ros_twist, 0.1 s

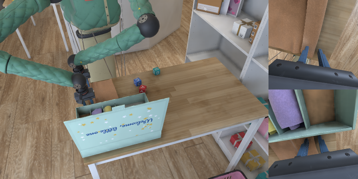R 567 -259 16, 2 11 -99, -15 -98 -11, 32. L 381 -234 21, 2 10 -99, -15 -98 -10, 32. Base. Camera 1492 -335 962, -67 28 -68, 42 91 -4

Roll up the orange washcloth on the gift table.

right_twist: {linear: {x: 0.001, y: 0.006, z: -0.007}, angular: {x: -0.01, y: -0.08, z: -0.01}}
right_gripper: {position: 0.019}
left_twist: {linear: {x: -0.004, y: 0.007, z: -0.022}, angular: {x: 0.00, y: 0.00, z: 0.00}}
left_gripper: {position: 0.019}
cmd_vel: {linear: {x: 0.000, y: 0.000}, angular: {z: 0.00}}
